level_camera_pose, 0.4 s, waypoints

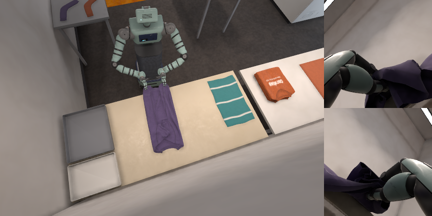R -123 1410 719, 26 26 -93, 7 -96 -26, 0, tips 13 32 106, 18 44 106, 4 44 108. L 63 1411 761, 20 26 -95, -5 97 25, 0, tips 14 -32 106, 18 -44 106, 3 -40 106. Base. Camera 1430, 2 94 34, 100 -3 0
R469852430526526407507404474000t500500500i500500500m500500500 L516853440520526405495597525000t500500500i500500500m500500500 B500500500

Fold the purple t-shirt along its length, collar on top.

R469848431525533409509406468000t505541477i497475486m501483490 L516848442518533407494594533000t504459476i497527485m502513492
